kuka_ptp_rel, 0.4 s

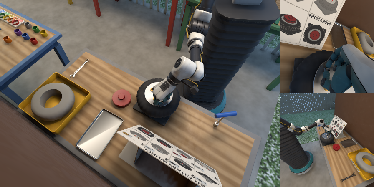R joints 25 11 73 -19 -74 52, 546 -395 116, 0 1 -100, 60 -80 -1, 2, tips 18 34 106, 19 58 108, 7 44 69, -9 41 61, -21 40 55. Torso joints 462. Base. Camera 961 -440 887, -51 -7 -86, -13 99 -1

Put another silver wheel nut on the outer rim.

PTP_REL {A1 -2.77, A2 2.49, A3 8.35, A4 6.99, A5 -1.03, A6 -10.58}
GRIP(0.0)
SET_middle({middle_x 0.0, middle_y 0.1, middle_z -2.7})
SET_ring({ring_x -1.0, ring_y 0.0, ring_z -1.7})
SET_little({little_x -0.4, little_y -0.2, little_z -1.5})
